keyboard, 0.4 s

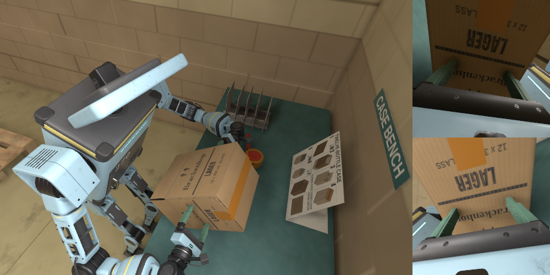R 3 826 391, 38 1 92, 56 80 -24, 101. L 106 821 657, -39 0 -92, -55 -80 23, 101. Base. Camera 1070, 3 72 70, 100 -4 0

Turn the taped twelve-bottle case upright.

R> f21 w5 i12 j31 x1 L> d3 f21 w5 i12 j30 x1
